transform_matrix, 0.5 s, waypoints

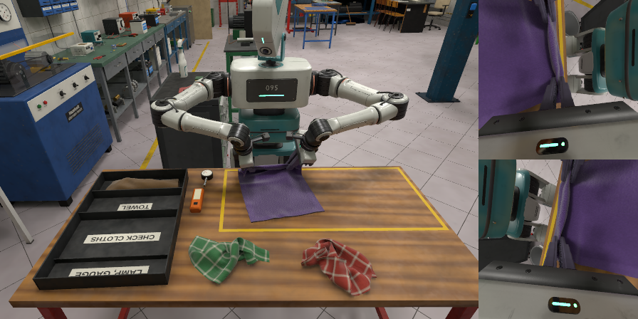R 306 -84 870, -50 17 -85, 86 10 -49, 6. L 290 72 869, -45 -28 -85, -87 -9 49, 9. Base. Camera 1299 -106 1535, -85 -2 -53, -1 100 -2
right matrix: 0.005 0.864 -0.504 0.306 0.980 0.095 0.173 -0.084 0.198 -0.495 -0.846 0.870; gripper: 0.006
left matrix: 0.212 -0.866 -0.454 0.290 -0.957 -0.089 -0.277 0.072 0.200 0.493 -0.847 0.869; gripper: 0.009
base: 0.000 0.000 0.000

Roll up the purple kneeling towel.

right matrix: 0.034 0.681 -0.732 0.320 0.987 0.093 0.131 -0.084 0.157 -0.727 -0.669 0.860; gripper: 0.000
left matrix: 0.280 -0.685 -0.672 0.298 -0.947 -0.084 -0.309 0.074 0.155 0.723 -0.673 0.860; gripper: 0.005
